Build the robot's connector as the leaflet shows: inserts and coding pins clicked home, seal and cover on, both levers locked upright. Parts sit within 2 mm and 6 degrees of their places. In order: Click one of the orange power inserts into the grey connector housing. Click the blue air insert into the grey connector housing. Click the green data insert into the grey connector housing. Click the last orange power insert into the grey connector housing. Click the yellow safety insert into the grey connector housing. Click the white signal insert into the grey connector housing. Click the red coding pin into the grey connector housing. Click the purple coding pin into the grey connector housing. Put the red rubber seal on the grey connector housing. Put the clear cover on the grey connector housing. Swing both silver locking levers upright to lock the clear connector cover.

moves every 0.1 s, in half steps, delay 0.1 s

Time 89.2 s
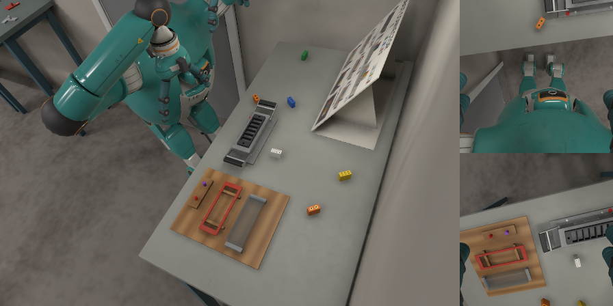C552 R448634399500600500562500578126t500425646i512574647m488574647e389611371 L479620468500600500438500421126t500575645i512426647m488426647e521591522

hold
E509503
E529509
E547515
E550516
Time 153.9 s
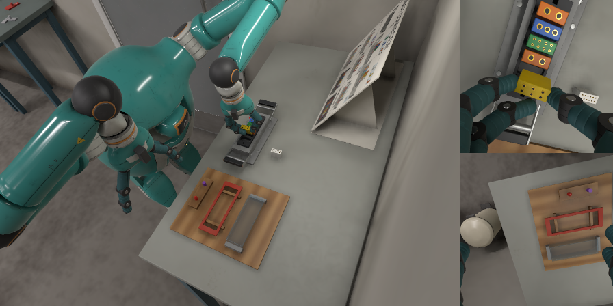C552 R435634338500600500559500581126t500425646i512574647m488574647e377611308 L483677405511599510598491481016t500518645i512476647m488493643e513604463

L500512500
hold
L500502500
hold
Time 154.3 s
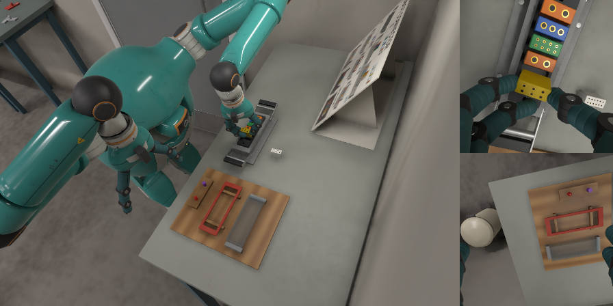C552 R436634338500600500559500581126t500425646i512574647m488574647e377611308 L483680405511599510598491481016t500518645i512476647m488494643e514605462

hold
L501502504502502499500
L503504508502506499500
L502508506
L501510502
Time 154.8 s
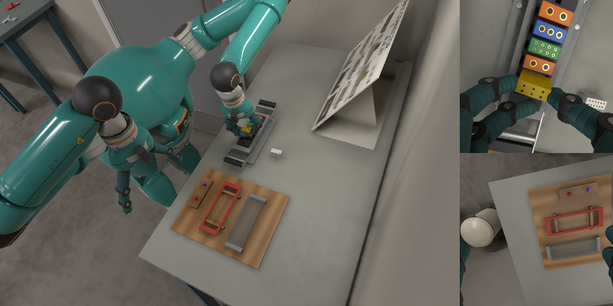C552 R436634338500600500559500581126t500425646i512574647m488574647e377611308 L483680406512599510597491478016t500518645i512476647m488494643e514605462

hold
L500504500
L497502499
L493500498
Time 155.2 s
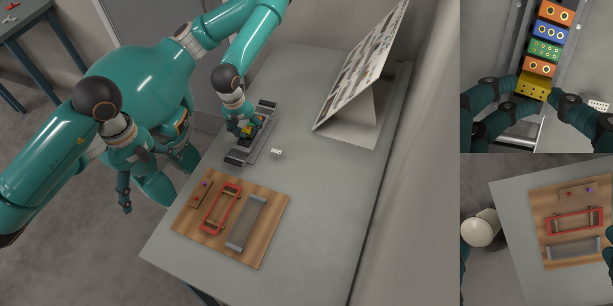C552 R436634338500600500559500581126t500425646i512574647m488574647e377611308 L483682406512599510597491478016t500518645i512476647m488494643e514606462

L496500500496500501500
L499500503494498507500
L501502504490498512500
L505506507485498518500
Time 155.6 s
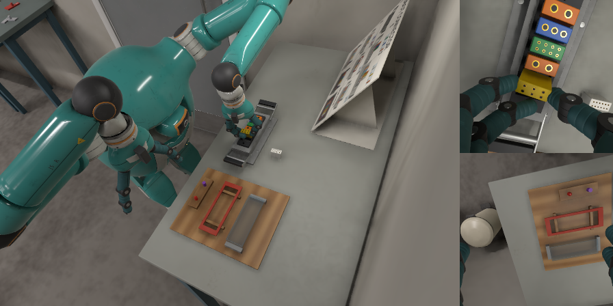C552 R436634338500600500559500581126t500425646i512574647m488574647e377611308 L483682406509599507598493479016t500518645i512476647m488494643e515606464

L508508510481500524500
L510510509481500524500
L507512506487500516500
L501514504496500506500
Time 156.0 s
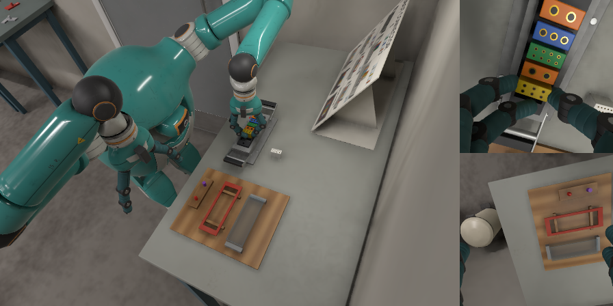C552 R436634338500600500559500581126t500425646i512574647m488574647e377611308 L484684408493600494598506480016t500518645i512476647m488494643e518612477

L501514502501500502500
L501514502e499498498
Li500520494
hold
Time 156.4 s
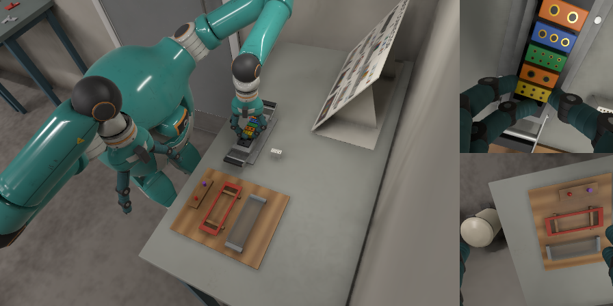C552 R435634338500600500559500581126t500425646i512574647m488574647e377611308 L484685407491599493598507480016t500518645i512476647m488494643e519613479

L499504503
L499496503
L499494503i500522492
hold
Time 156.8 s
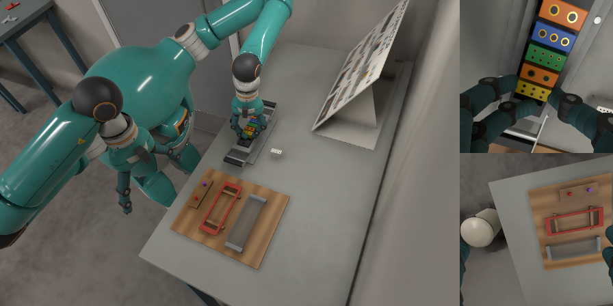C552 R436634338500600500559500581126t500425646i512574647m488574647e377611308 L484685407491599493598507480016t500518645i512476647m488494643e519613479

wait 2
Lt500489496i500516495
Lt500496499i500506499
Lt500501500i500499500m500499500
Lt500502500i500498500m500498500
Lt500503499i500497499m500496500
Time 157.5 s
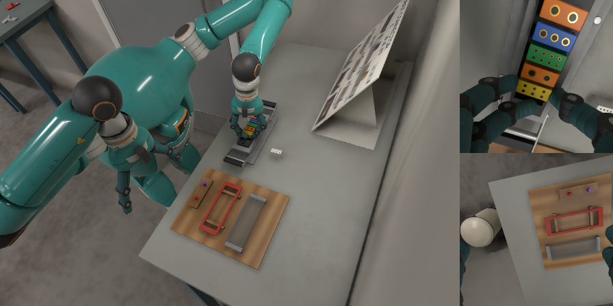C552 R436634338500600500559500581126t500425646i512574647m488574647e377611308 L484684408491599493598507480019t500520646i512475648m488494643e519613479

Lt500504499i500496499m500495500
Lt500512499i500490499m500481502
L500500500i500493500m500481504
Lt500507500i500497500m500483503
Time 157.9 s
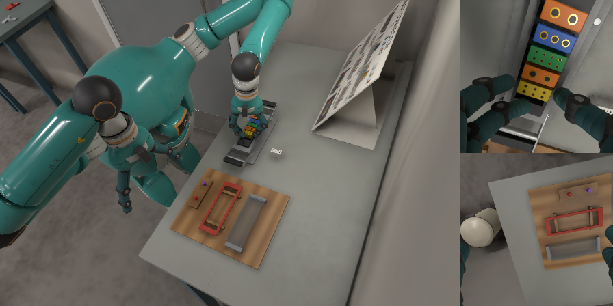C552 R436634338500600500559500581126t500425646i512574647m488574647e377611308 L484684408491599493598507480040t500530645i512468647m488479644e519612479

Li500501500m500490502
L500496500
L503474497
L508452493t500503500i500498499m500496500
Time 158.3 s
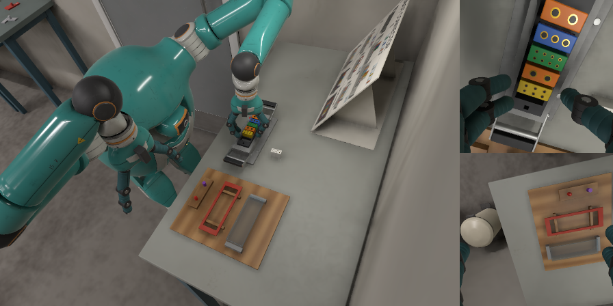C552 R436634338500600500559500581126t500425646i512574647m488574647e377611308 L484683408492599494598507480046t500532645i512468647m488470646e518612479

L522452483499498498500
L541466472i500498500
L559484457499496496500m500498500
L568498447499496496500
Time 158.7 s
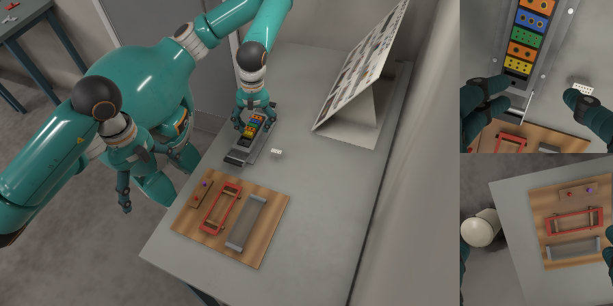C552 R435634338500600500559500581126t500425646i512574647m488574647e377611308 L491674403493599493598506481051t500535645i512466646m488467646e517610479

L563506451499496496500
L549514465499496496500e502506478
L528524483497498497500
L512532493
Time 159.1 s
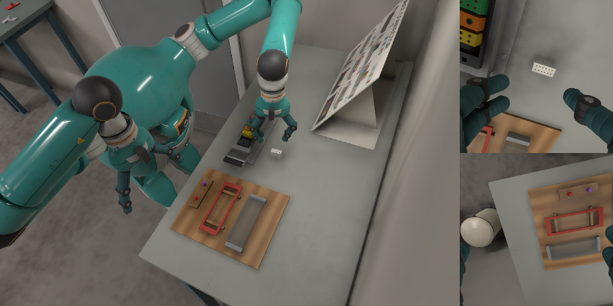C552 R436634338500600500559500581126t500425646i512574647m488574647e377611308 L503676394495600492599504484052t500535645i512466647m488466646e518612472

L504528499
L502516499
hold
L500502500
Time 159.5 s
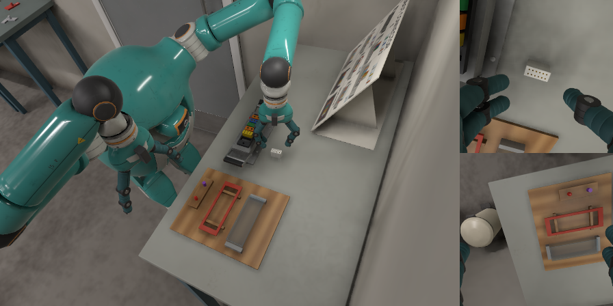C552 R436634338500600500559500581126t500425646i512574647m488574647e377611308 L504681393496599491599503484052t500535645i512466647m488466646e519614472

hold
hold
L500522496
L502542493t500496500i500504500m500504500
L502546495m500503500
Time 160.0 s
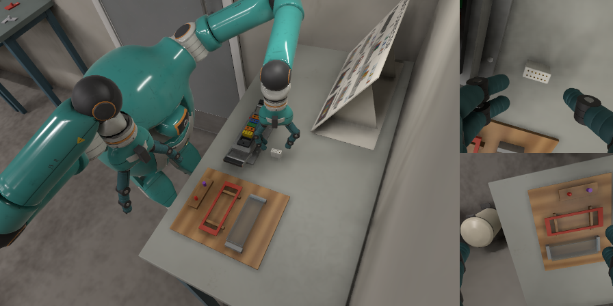C552 R435634338500600500559500581126t500425646i512574647m488574647e377611308 L504684393496599491599503484052t500535645i512466647m488466646e520615471

L501536497t500497500i500503500
L500524500t500495499i500504499m500504499
L498512501t500489498i500509498m500509499
L500506500t500497500i500503500m500502500
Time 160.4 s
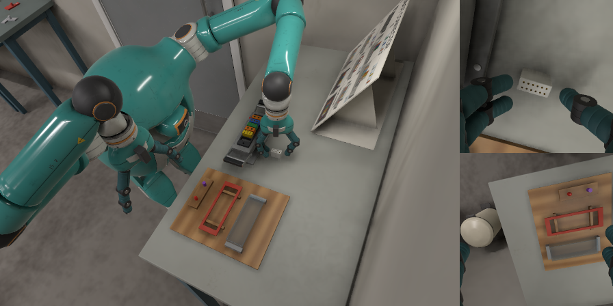C552 R436634338500600500559500581126t500425646i512574647m488574647e377611308 L504691392496599491599503484042t500530645i512471646m488470646e521619470

Lt500503501i500498501m500498501
Lm500496501
Lt500497501i500504501m500503501
Lt500489500i500512500m500512500
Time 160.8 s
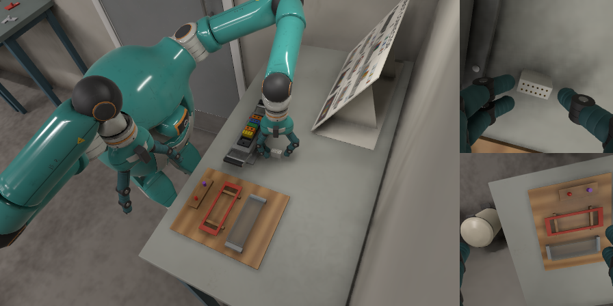C552 R436634338500600500559500581126t500425646i512574647m488574647e377611308 L504692392496599491599503484042t500530645i512471647m488471646e521619470

Lt500488500i500513500
Li500504500
Lt500496498i500504498m500501499
Lt500490496i500509496m500503498
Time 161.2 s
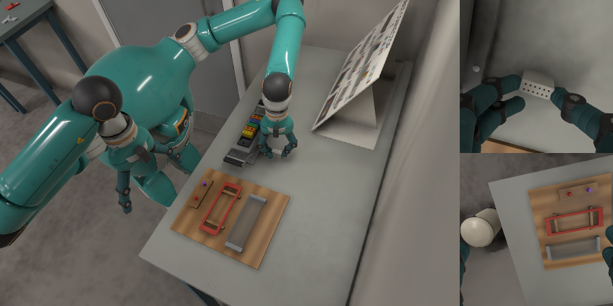C552 R436634338500600500559500581126t500425646i512574647m488574647e377611308 L504691392496599491599503484025t500522646i512477648m488482646e521619470

Lt500485493i500516494m500508496
Lt500486494
Lt500485495i500518494m500508498
Li500519494m500504499
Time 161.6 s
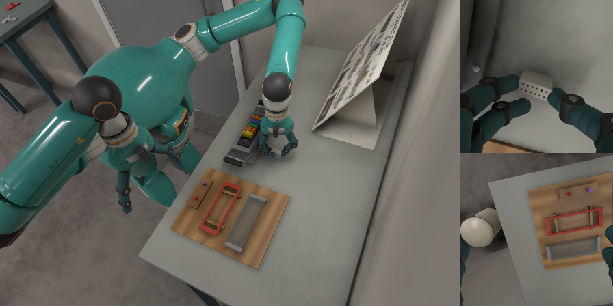C552 R436634338500600500559500581126t500425646i512574647m488574647e377611308 L504692392496599491599503484019t500519644i512477647m488489643e521619470

L500498500i500520494
L500490500t500487495
L500478500
L500470500
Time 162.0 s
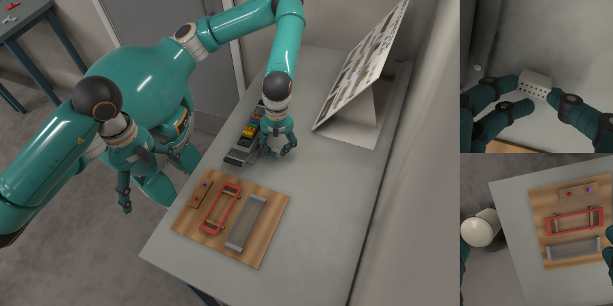C552 R436634338500600500559500581126t500425646i512574647m488574647e377611308 L504690392496599491599503484017t500518645i512476648m488491642e521619470

L500470500
L500482500
hold
hold
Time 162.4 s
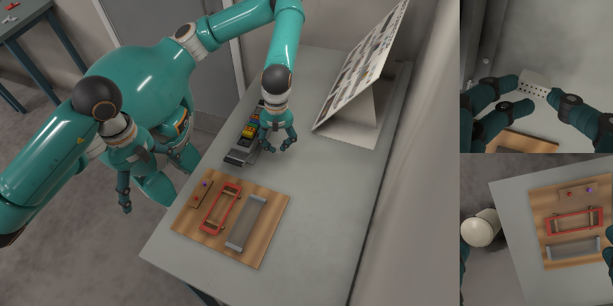C552 R436634338500600500559500581126t500425646i512574647m488574647e377611308 L504685392496599491599503484017t500518645i512476648m488491642e520617471

L483484506505500496500e491480493
L464468513510502492500
L446458520513502489500
L436458524515502488500
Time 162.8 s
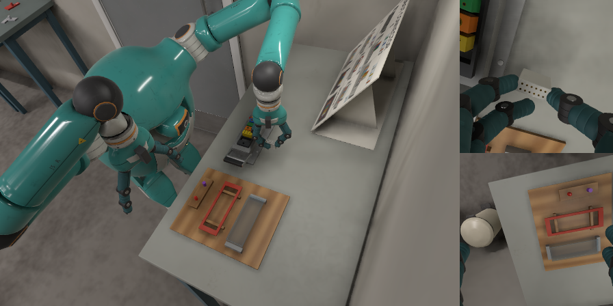C552 R436634338500600500559500581126t500425646i512574647m488574647e377612308 L499681394500600495599500483017t500518645i512476648m488491642e519613469

L434470522517502487500
L439482520515502488500t500488495i500521492
L446492520514502491500
L453500517512502491500
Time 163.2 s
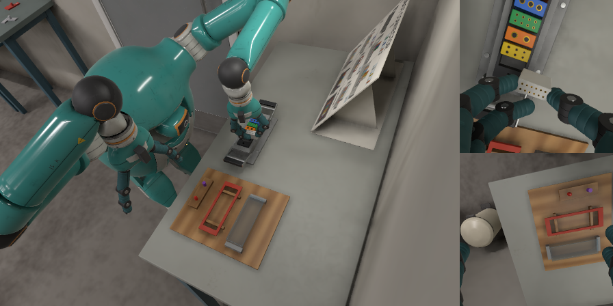C552 R436634338500600500559500581126t500425646i512574647m488574647e377612308 L486675400509599506598492481017t500518645i512476647m488491642e514605463

L468512512509502495500e485486471
L485520506506500498500
L494520502
L498516501
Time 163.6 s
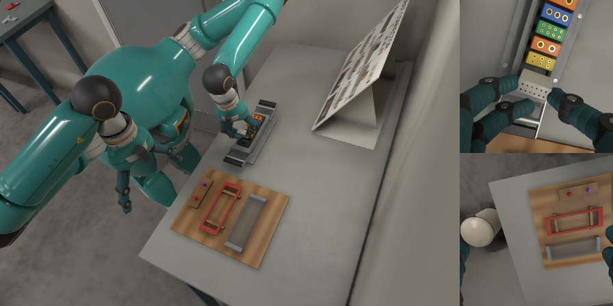C552 R435634338500600500559500581126t500425646i512574647m488574647e377611308 L480678402513598512597490480017t500518645i512476647m488491642e511603457

hold
hold
hold
L506506500
L511510500498502501500
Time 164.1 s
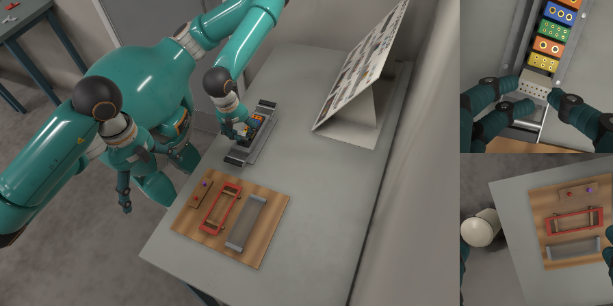C552 R436634338500600500559500581126t500425646i512574647m488574647e377611308 L480679402513598512597490480017t500518645i512476647m488491642e511603456

L509512501
L503512503
L501508502
L500504500
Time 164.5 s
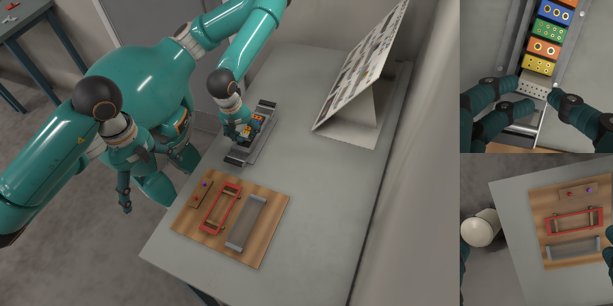C552 R436634338500600500559500581126t500425646i512574647m488574647e377611308 L481682402512599511597490479017t500518645i512476647m488491642e512605457

L497502497
L492502496
L495502498497500503500
L500500500495500508500
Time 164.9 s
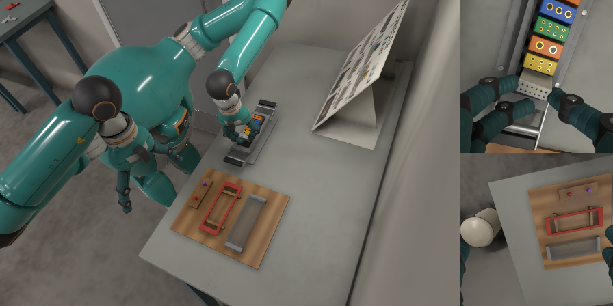C552 R436634338500600500559500581126t500425646i512574647m488574647e377611308 L481682402513599511597490479017t500518645i512477647m488491642e512605456

L506502504490498512500
L508506505485498518500
L511508507482498521500
L511510507480498522500
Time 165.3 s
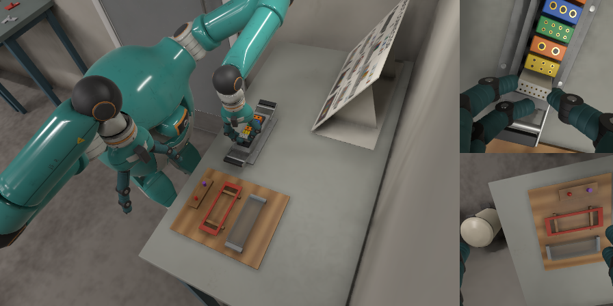C552 R435634338500600500559500581126t500425646i512574647m488574647e377611308 L481683402503600504598497481017t500518644i512476647m488491642e515608463

L508514505487500516500
L503514501
L502512499
L502514499t500489496i500522492
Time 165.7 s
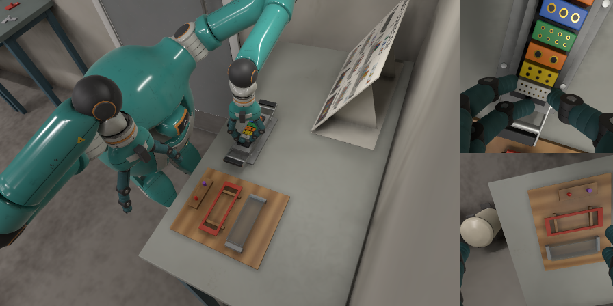C552 R435634338500600500559500581126t500425646i512574647m488574647e377611308 L482685403492600495598507481017t500518644i512476647m488491642e519613473

hold
L500510500t500490497i500520494
L500502500
L502494499i500522493
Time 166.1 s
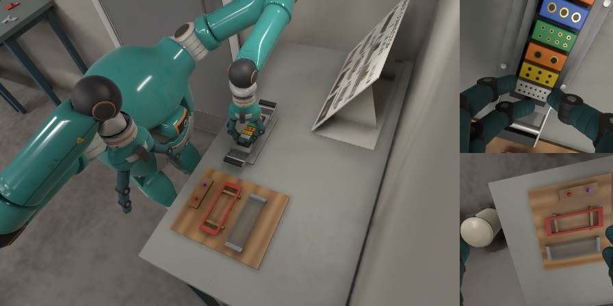C552 R435634338500600500559500581126t500425646i512574647m488574647e377611308 L482685403492600495598507481017t500517644i512476646m488491642e519613473

L502494499
hold
hold
hold
Lt500494498i500512497
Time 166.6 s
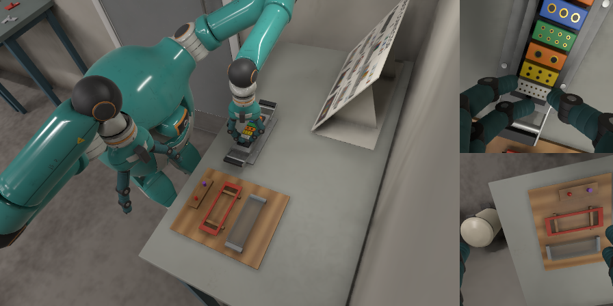C552 R435634338500600500559500581126t500425646i512574647m488574647e377611308 L482684403492600495598507481017t500518645i512476647m488491642e519613473

Lt500499500i500501500
Lt500502500i500499500m500498500
Lt500503500i500498500m500497501
Lt500504499i500497499m500495500
Lt500509500i500493499m500487502
Lt500510501i500491499m500484503
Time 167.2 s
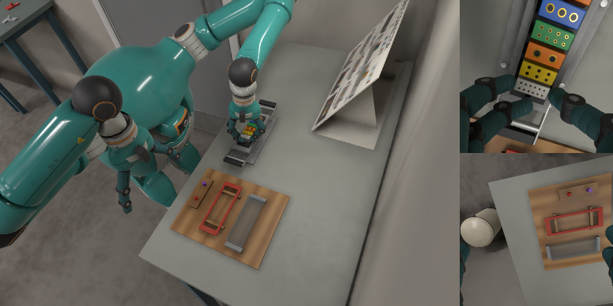C552 R436634338500600500559500581126t500425646i512574647m488574647e377611308 L482684403492600495598507481024t500522645i512472647m488488643e519612473

Lt500509501i500495500m500485503
Li500501500m500489502
hold
R503512508500496500500t500508500i500492500m500492500 L500484500
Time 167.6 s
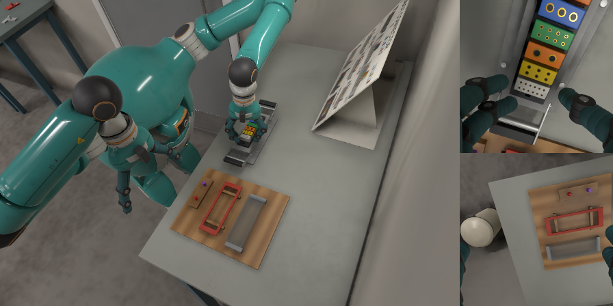C552 R436634338500600500559500581126t500425646i512574647m488574647e377611308 L482684403492600495598507481044t500531645i512466647m488473646e519612473

R507534519500490500500t500512500i500488500m500488500e496498501 L501456502
R514560531500482500500t500511500i500489500m500489500e502502499 L512438515t500495500i500508500m500504501e488474530
R520578544500476500500t500509499i500490499m500490499e518512496 L531438531i500511500
R524588549500472500500t500507500i500489500m500489500 L552456549501500497500t500495500i500505500
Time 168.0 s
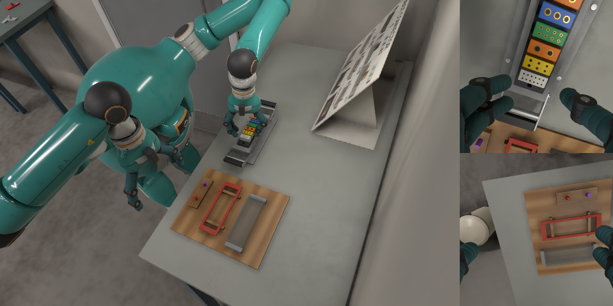C552 R437642342500600500553500585110t500436646i512563647m488563647e377612308 L483676405492600495598506481044t500531645i512469647m488470646e517609476

R524590547500472500500t500506500i500489500m500489500 L572480567503500497500t500495500i500505500m500505500
R523588545502472499500t500506500i500488500m500488500 L583494576505500496500t500498500i500501500m500502500
R520588544502474499500t500507500i500489500m500489500 L585498579505500496500t500495499i500505499m500504499e486520588
R516586539500476500500t500507500i500489500m500489500e541528495 L583498580502500495500t500497500i500502500m500503500e480518584
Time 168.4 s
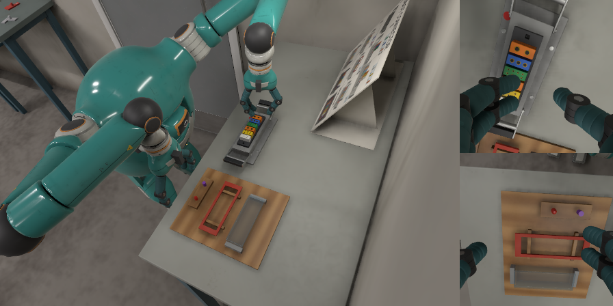C552 R442661352499600500534500594090t500443646i512551647m488551647e385617306 L498670418494600496598505481031t500525645i512477647m488476647e516611494

R513582529500482500500t500508500i500488500m500488500e533526496 L582494578502500495500t500494499i500505499m500505499e479520576
R511568517501490497500t500508500i500488500m500488500 L582494576504500494500t500499500i500500501m500502500e479518565
R505556507t500509500i500488500m500488500 L578496573i500499500
R501536502t500509500i500488500m500488500 L568494562503500497500
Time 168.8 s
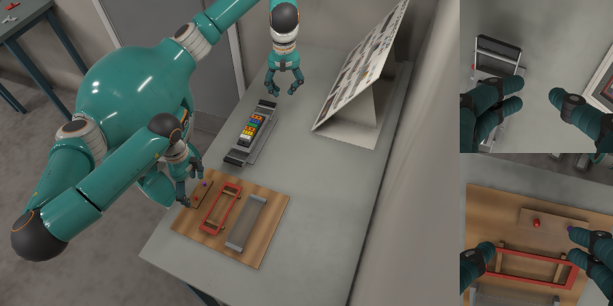C552 R445679359500600500521500598068t500452646i512537647m488537647e393623306 L516669436497600498598502481023t500520645i512481646m488479646e511616511

R499524503t500509500i500488500m500488500 L552496549503500497500
R498510501500500500500t500511500i500494500m500494500 L535496532
Rt500512500i500494500m500494500 L520498518501500497500
Rt500512500 L510500509
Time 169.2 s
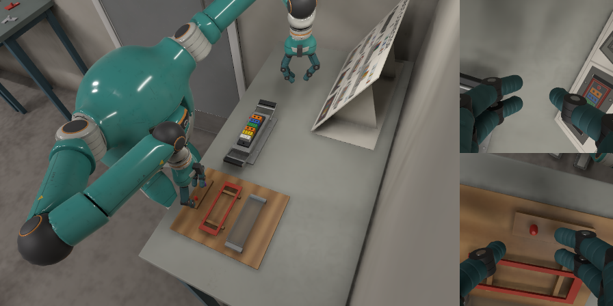C552 R445685360500600500520500598044t500463646i512524647m488524647e394626305 L528668447499600499598501481025t500521645i512479647m488479646e508619518

R500500500t500503499i500498499m500498499
Rt500505498i500494498m500494498
Rt500504500i500499500m500499500
Rt500505500i500498500m500498500
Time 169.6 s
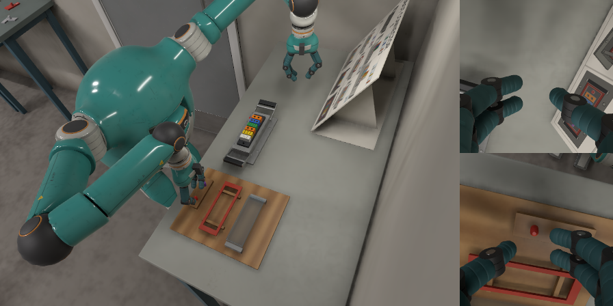C552 R445685359500600500521500598029t500473645i512520646m488520646e394626305 L529668448500600500598500481025t500521645i512479647m488479646e508619519

Rt500510498i500494499m500494499
R500512500t500504500i500497500m500497500
R502532499t500504501
R501538497t500498501i500501501m500501501
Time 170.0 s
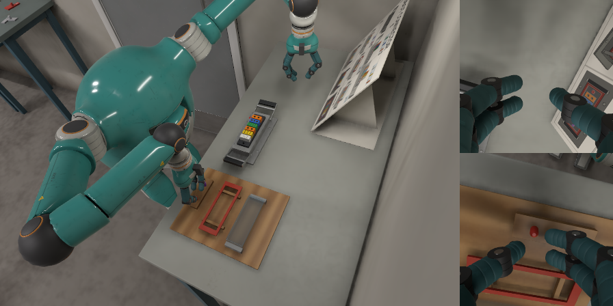C552 R445688359500600500520500598019t500480645i512516646m488516646e395627305 L529668448500600500598500481025t500521645i512479647m488479646e508619519

R499526498t500503499i500497499m500497499
R497512499t500501499i500499500m500499500
Rt500505499i500497499m500497499
R500502500t500504499
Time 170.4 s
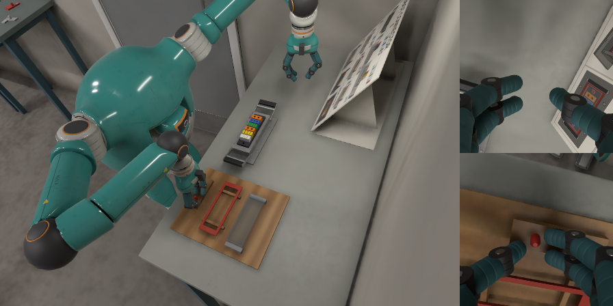C552 R445691359500600500520500598016t500482644i512515646m488515646e394629304 L529668448500600500598500481025t500521645i512479647m488479646e508619519

hold
Rt500503500i500498500m500498500
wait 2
Rt500502500i500498500m500498500
Ri500498500
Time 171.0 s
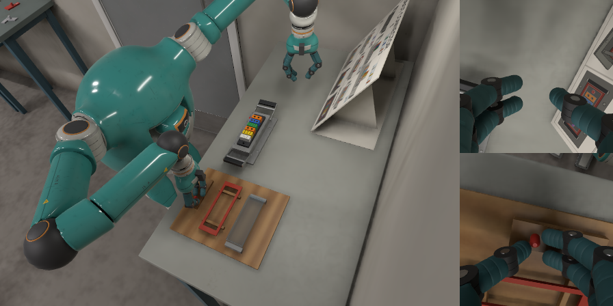C552 R445691359500600500521500598008t500487644i512512645m488512645e395629304 L529668448500600500598500481025t500521645i512479647m488479646e508619519

Rm500498500
Rt500502500i500498500m500498500
hold
Ri500498500m500498500
Rt500502500i500498500
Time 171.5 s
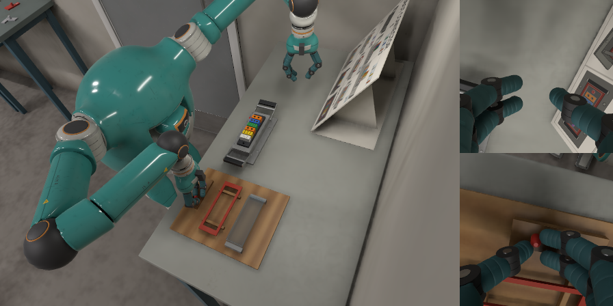C552 R445691359500600500521500598005t500489644i512511646m488510645e395629304 L529668448500600500598500481025t500521645i512479647m488479646e508619519

Ri500497500
Rm500499500
Rt500502499i500497499m500498500
Rt500503499i500497499
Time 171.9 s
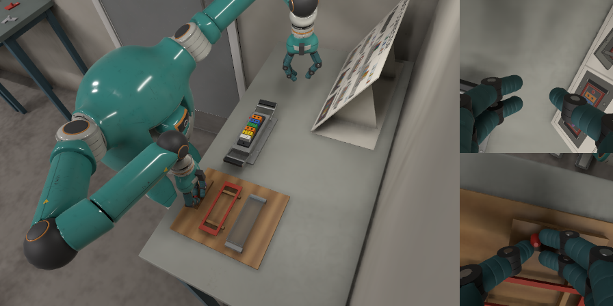C552 R445691359500600500521500598003t500489644i512511646m488509645e395629304 L529668448500600500598500481025t500521645i512479647m488479646e508619519

hold
Ri500497499
hold
R500494500i500496499
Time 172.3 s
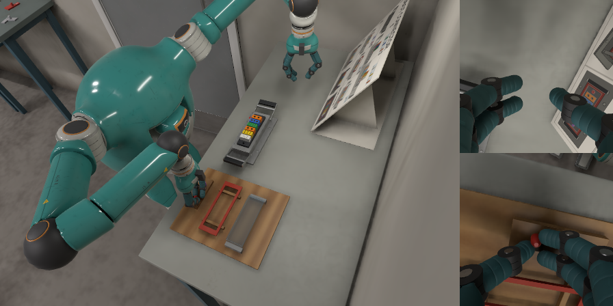C552 R445691359500600500521500598002t500490644i512510646m488508645e395629304 L529668448500600500598500481025t500521645i512479647m488479646e508619519

R498480501
R505468507500498500500m500499500
R515464518500494500500
R529468538500486500500
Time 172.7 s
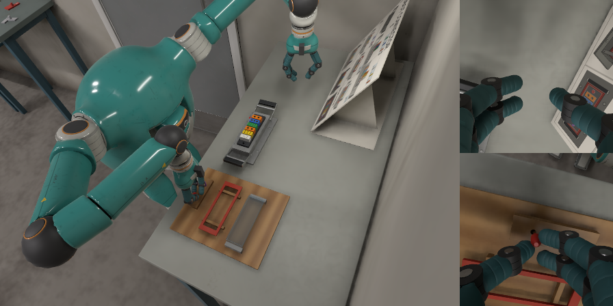C552 R446687360500600500519500598002t500490644i512510646m488507645e395627305 L529668448500600500598500481025t500521645i512479647m488479646e508619519

R544476561500480500500t500503499
R556482577500476500500e600486544
R562482586500472500500e604486557
R563484590500470500500e600490563
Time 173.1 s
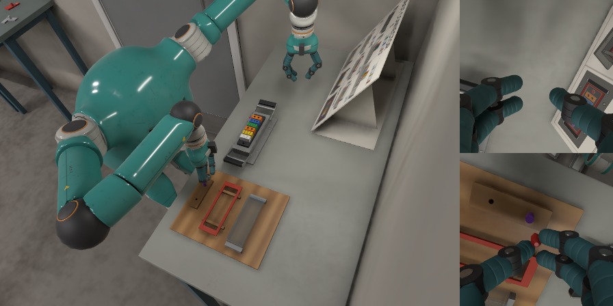C552 R456682374500600500504500600001t500490644i512510646m488507645e411625311 L529668448500600500598500481025t500521645i512479647m488479646e508619519

R562486588500472500500e591492568 Le497492499
R560488587500472500500e583494574
R561490588501472497500e575498577
R561494588502472499500e568502579
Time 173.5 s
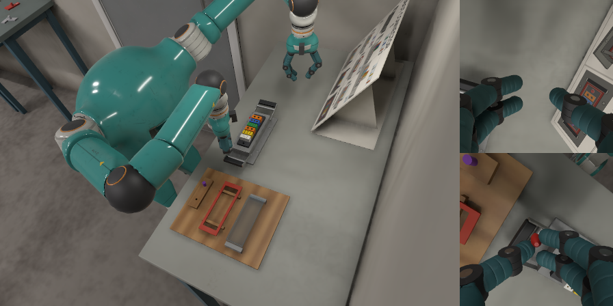C552 R470678394499600499482500598001t500490644i512510646m488507645e431623327 L529667448500600500598500481025t500521645i512479647m488479646e507618519

R560496587502470499500e561502584
R560496587501470497500e553500587
R562500586501472497500e549506591
R560500582500474500500e540506592
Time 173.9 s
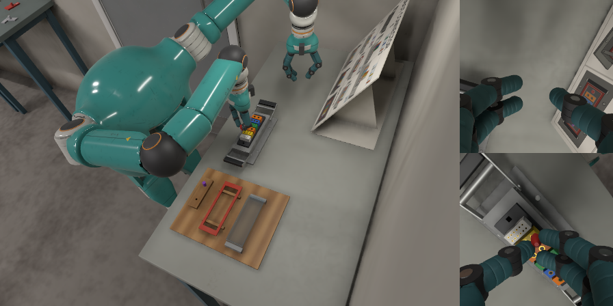C552 R483678413499600500460500592001t500490644i512510646m488507645e445623346 L529668448500600500598500481025t500521645i512479647m488479646e507618519

R554496576501476497500
R541508558501482497500
R526518535501488497500
R514522514
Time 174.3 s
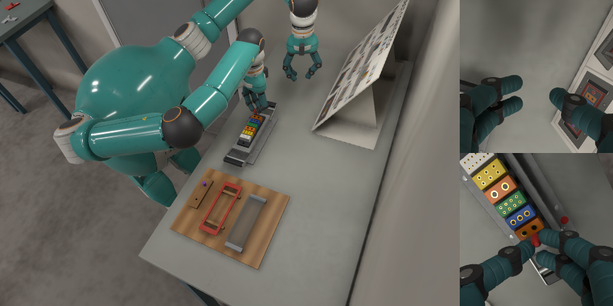C552 R493678428499600500446500584001t500490644i512510646m488507645e452624364 L529668448500600500598500481025t500521645i512479647m488479646e507618519

R505520502
R502512499
hold
hold
